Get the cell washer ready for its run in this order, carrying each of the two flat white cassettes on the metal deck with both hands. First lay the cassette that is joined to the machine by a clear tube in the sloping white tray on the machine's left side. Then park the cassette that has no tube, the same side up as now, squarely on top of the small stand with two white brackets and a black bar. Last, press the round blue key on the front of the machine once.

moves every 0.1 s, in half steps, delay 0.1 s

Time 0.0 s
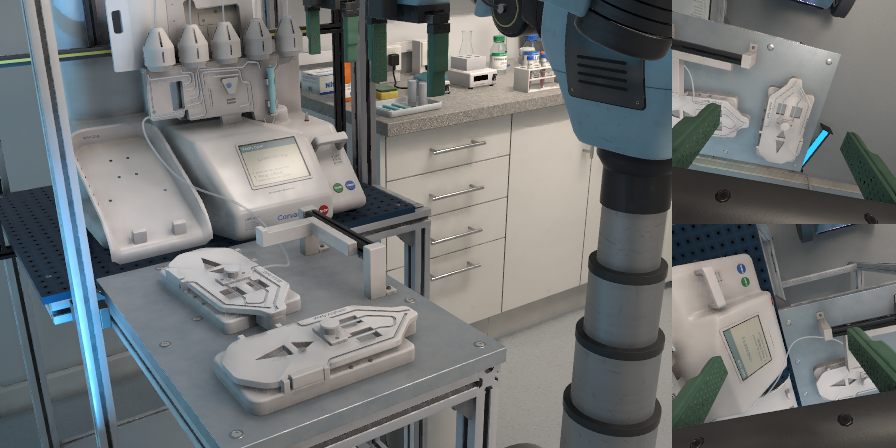C521 R497553580500600500552501415110e534506644 L522547488500600499552500415110e574519441

hold
R500500500500502500500
R500500500500506500500
R500502500497514500500
R500502500494524500500
R499504501492532500500
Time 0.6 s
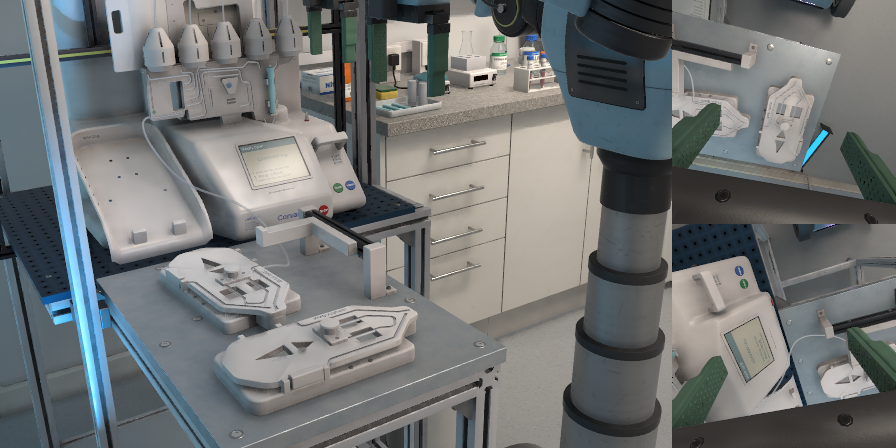C521 R497554580500600499546499411110e534507645 L522547488500600499552500415110e574519441

R497504500490540498500
R499504499490550495500e507512510
R499504496489556494500
R500506494488560492500
R500508492486564491500
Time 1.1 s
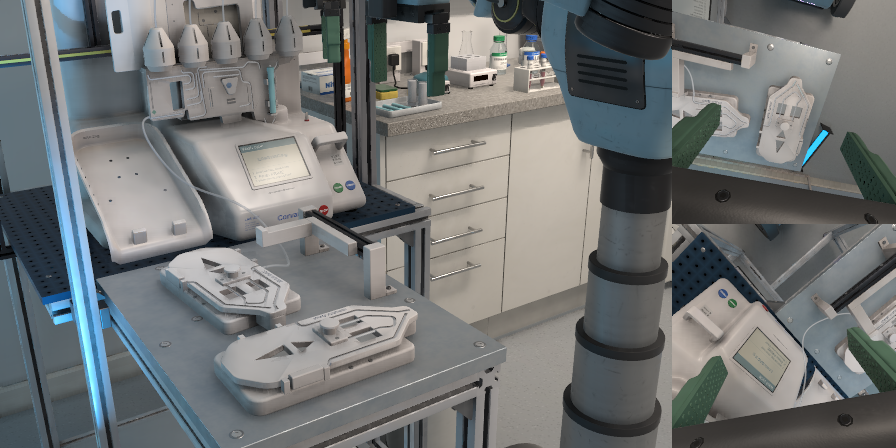C521 R496555580501599490504490401110e536511648 L522547488500600499552500415110e574519441

R498508489485568489500e504528510
R499506484485570486500e504522507
R501506483485568484500e500530506
R501506480487566482500e496532504
R500504479488564481500e494530503
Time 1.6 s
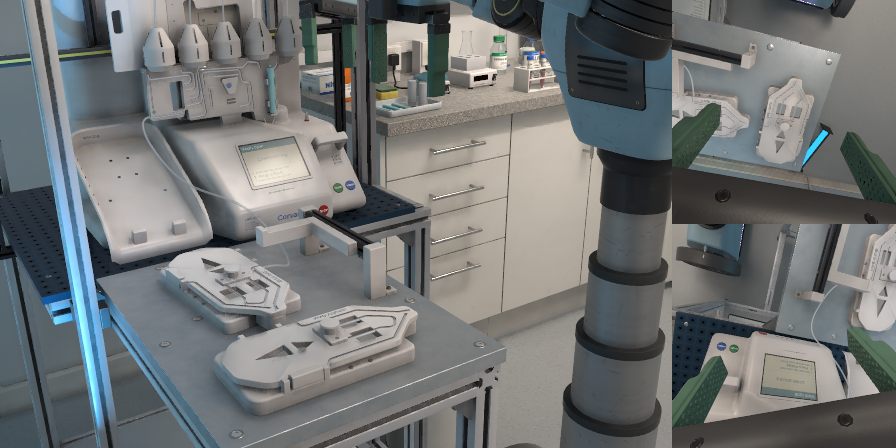C521 R496557576501597475443481420110e536519650 L522547488500600499552500415110e574519441

R500504479488560481500e494524500
R501504477488556478500e494524500
R501502477490550480500e493522498
R501502480491544481500e490522498
R501500480492536485500
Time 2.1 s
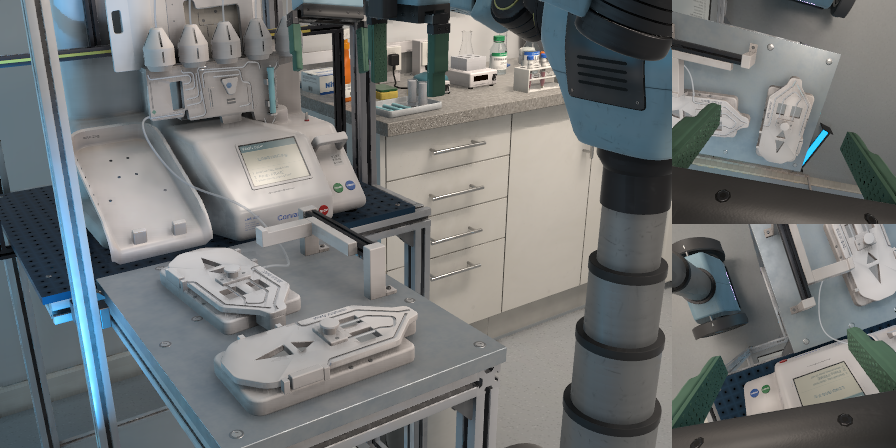C521 R496558570503593464408489462110e534526650 L522547488500600499552500415110e574519441

R501498483494530487500
R502500487496522490500
R500500492499514493500
R500500497499506496500
R499500499499502499500
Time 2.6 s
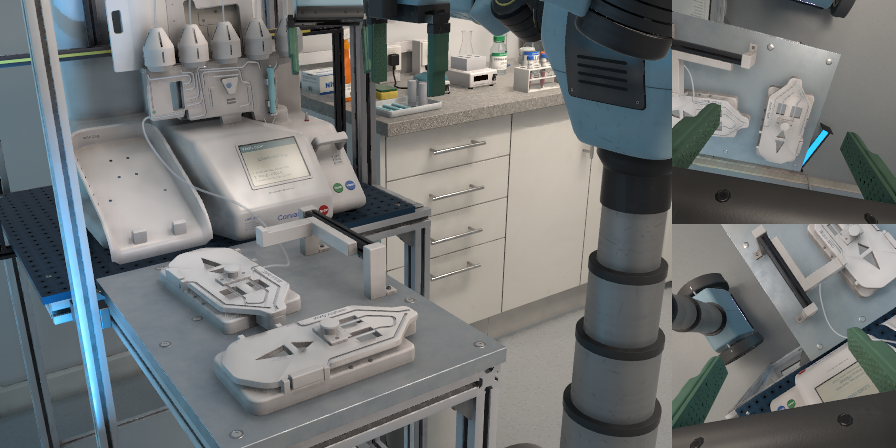C521 R497557567504592460402496483110e533530649 L522547488500600499552500415110e574519441

R500500500
hold
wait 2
R496502498499504499500
R489506494497510497500
R482512486496516493500
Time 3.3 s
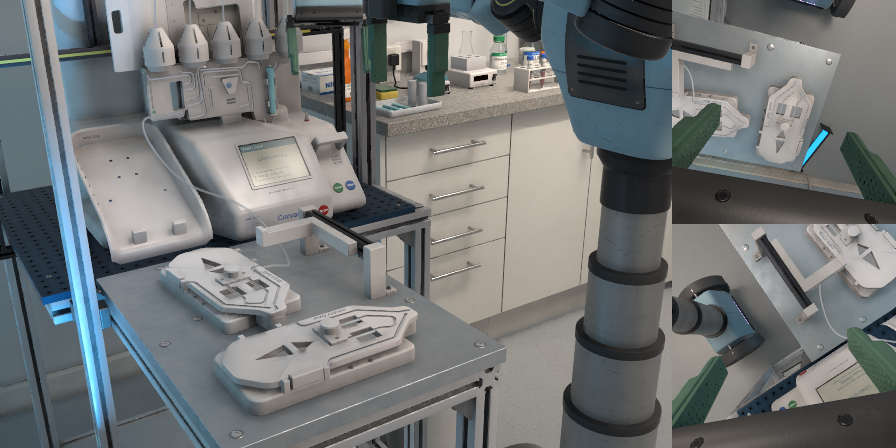C521 R496557567504591459401497484110e533530649 L522547488500600499552500415110e574519441

R474518477495522488500e477534483 Le500502500
R466522468494526487500e471536477
R463524458494530484500e465532470
R462528448495534480500e458538457
R458526435497536481500e452532446
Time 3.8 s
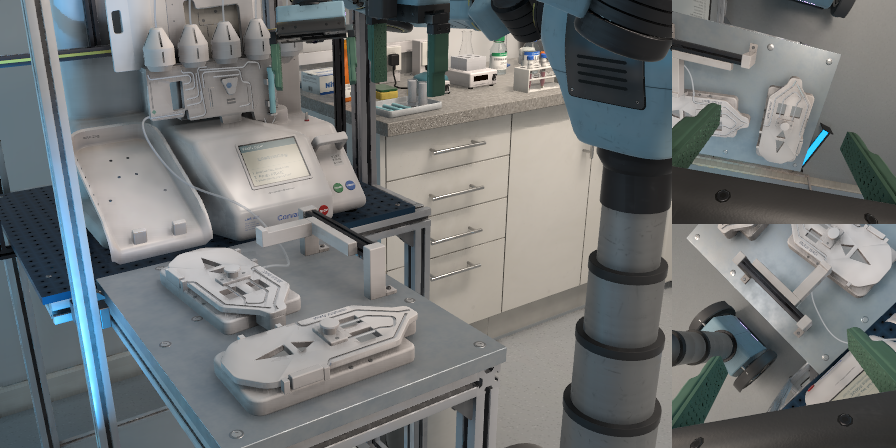C521 R489563560504589454400508506110e526538644 L522547488500600499552500415110e574520442

R459530424500536482500e448524436
R461526414505536485500e444516426
R465520408509538486500e446500422
R467514406510538491500e448488415
R467508409513536496500e453472415
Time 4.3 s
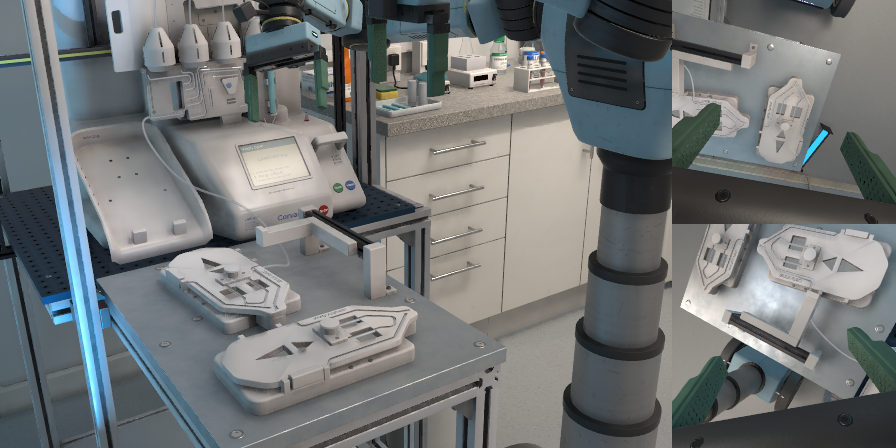C521 R478570539503589454411523538110e512543626 L522547488500600499552500415110e574520442

R468502413515534502500e460462417
R470492422515534508500e467454419
R471486432514534512500e476454425
R469482445512532516500e484450434 Le501496499
R470480455510526518500e492448446
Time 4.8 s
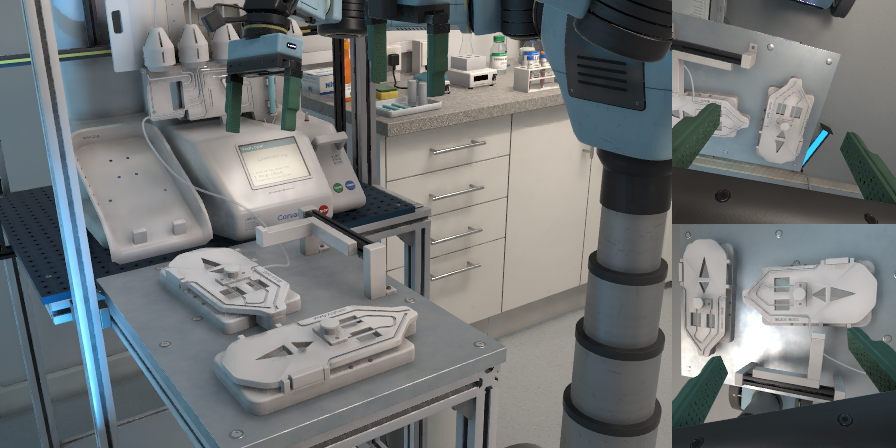C521 R470570517489594467427515567110e502534604 L522547488500600499552500415110e574519442

R475478466508522517500e495454453
R480478475505518514500e498468464
R485484484504514510500e500478476
R490492492e499488484
R496498498500502503500e500494497
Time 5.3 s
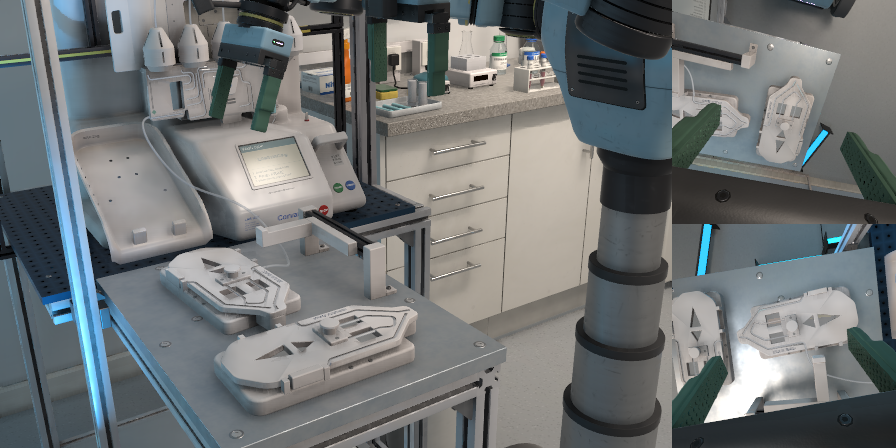C521 R464565509471593478441501580110e500523592 L522547488500600499552500415110e574519441

hold
hold
hold
hold
R500508500e499508499 L500508500e500508500
R500520500e499520499 L500520500e500520500
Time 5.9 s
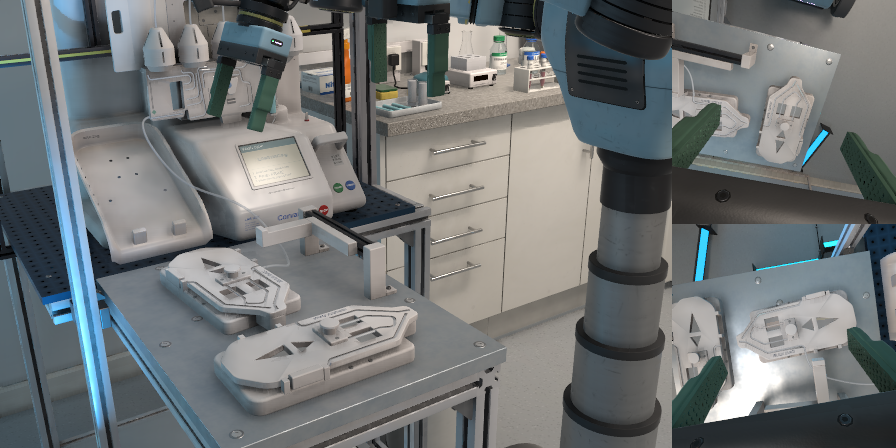C521 R463564508470593478441500581110e500522592 L522547488500600499552500415110e574519441

R500532500e500532500 L500532500e500532500
R500542500e500540500 L500542500e500542500
R500552500e500546500 L500552500e499550499
R500548500e500544500 L500548500e500546497
R500538500e500538500 L500540500e500538500
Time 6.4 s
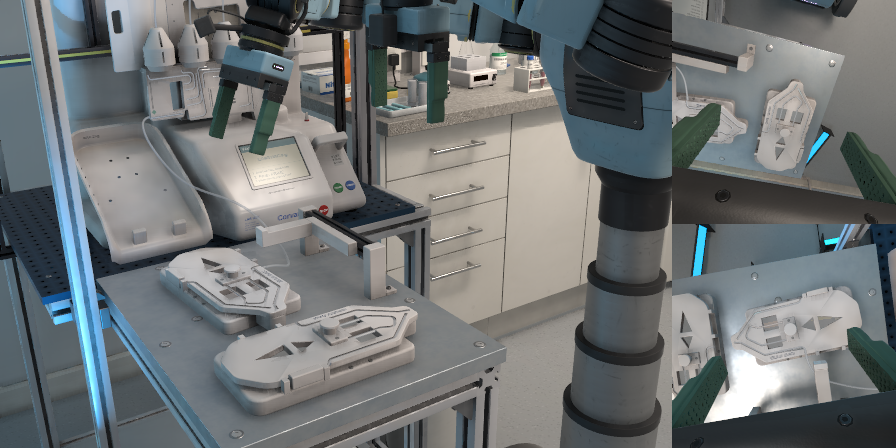C521 R463572508470593478441500581110e500531592 L522555488500600499552500415110e574528441

R500536500e501538499 L500536500e500536500
R500540500e500542497 L500540500e500540500
R500542500e499542499 L500542500e500542500
R500540500e500538500 L500540500e500540500
R500538500e500538500 L500538500e500540500
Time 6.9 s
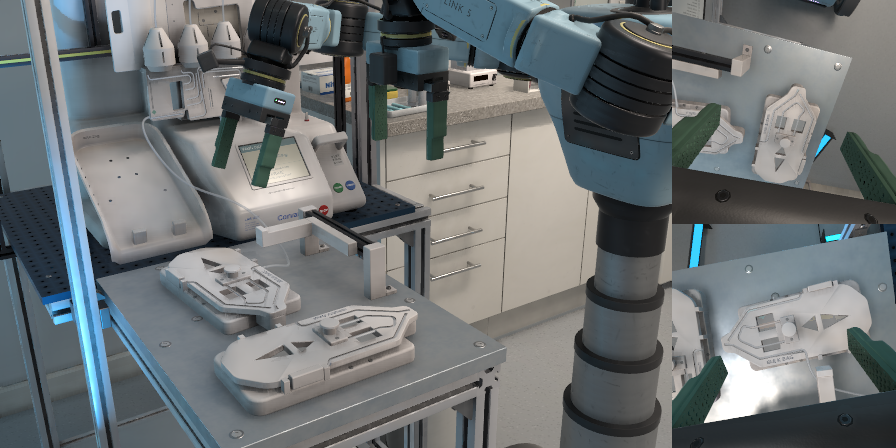C521 R463585508470593478441500581110e500542592 L522568488500600499552500415110e574539441

R500540500e500540500 L500540500e500540500
R500540500e500540500 L500540500e500540500
R500540500e500540500 L500540500e500540500
R500538500e500538500 L500538500e500538500
R500536500e500538500 L500536500e500536500
